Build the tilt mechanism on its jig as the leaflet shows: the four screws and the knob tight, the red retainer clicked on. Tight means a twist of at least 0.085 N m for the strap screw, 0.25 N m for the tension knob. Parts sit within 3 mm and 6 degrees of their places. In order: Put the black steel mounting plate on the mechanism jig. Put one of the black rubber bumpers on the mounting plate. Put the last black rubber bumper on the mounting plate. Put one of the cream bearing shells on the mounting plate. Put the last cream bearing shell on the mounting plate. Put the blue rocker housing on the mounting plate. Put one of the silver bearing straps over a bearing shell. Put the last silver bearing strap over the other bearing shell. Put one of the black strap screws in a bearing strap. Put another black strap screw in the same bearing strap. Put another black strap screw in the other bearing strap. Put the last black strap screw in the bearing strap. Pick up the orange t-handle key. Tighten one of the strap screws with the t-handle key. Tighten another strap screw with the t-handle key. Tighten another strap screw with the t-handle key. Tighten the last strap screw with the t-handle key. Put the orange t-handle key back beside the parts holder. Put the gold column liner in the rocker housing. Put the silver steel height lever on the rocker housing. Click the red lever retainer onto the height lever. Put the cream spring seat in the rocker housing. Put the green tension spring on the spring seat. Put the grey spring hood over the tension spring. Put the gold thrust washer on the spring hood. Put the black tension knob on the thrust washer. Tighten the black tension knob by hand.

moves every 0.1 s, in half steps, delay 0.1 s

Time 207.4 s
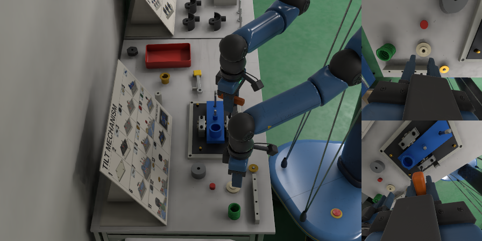C548 R527788522500600501567499575021e577735584 L529812471500600500523500597030e600731501

R498502500498616500500
R500502500500616502500
R500502500500616502500
R500500500500608500500
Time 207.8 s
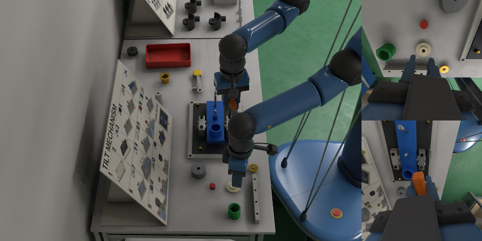C548 R527788522500600501600500495021e577735584 L529812471500600500523500597030e600731501

R500494500500566500500
R500486500500514500500
R500486500500454500500
R502494502500406500500
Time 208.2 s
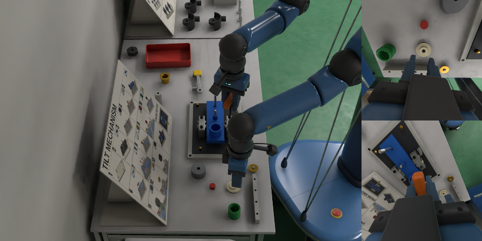C548 R527786522500600500593500463021e577735584 L529812471500600500523500597030e600731501

R502500502500388500500
R500500500500386500500
R500500500500384500500
R500500500500384500500
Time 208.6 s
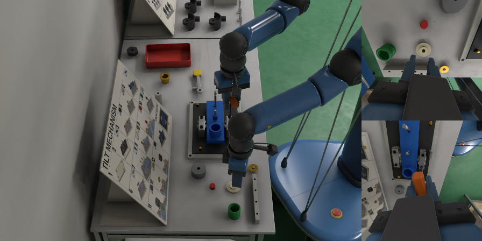C548 R527786523500600500594500535021e577735584 L529812471500600500523500597030e600731501

R500500500500384500500
R500498500500384498500
R502498500500384498500
R502498500500384500500
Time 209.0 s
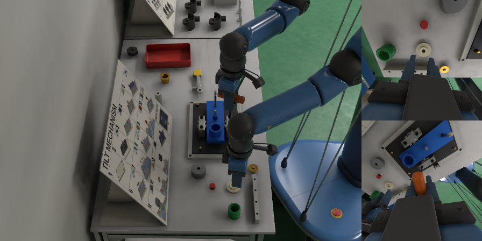C548 R527786522500600500532500595021e577735584 L529812471500600500523500597030e600731501

R500500500500384500500
R500500500500384500500
R500500500500384500500
R500500502500386500500
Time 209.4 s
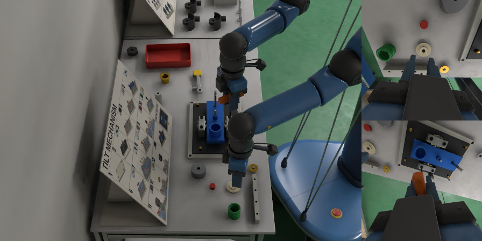C548 R527786522500600500437500577021e577735584 L529812471500600500523500597030e600731501

R500498502500386500500
R502498500500384500500
R502500500500384500500
R500500500500384500500
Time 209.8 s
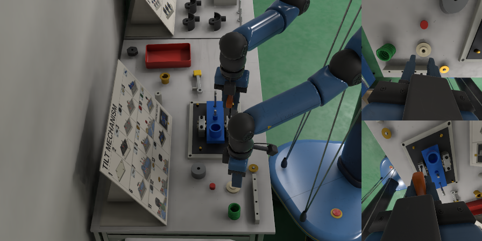C548 R527786523500600500401500511021e577735584 L529812471500600500523500597030e600731501

R500498500500384500500
R500498500500384500500
R500500500500384500500
R500500500500384500500
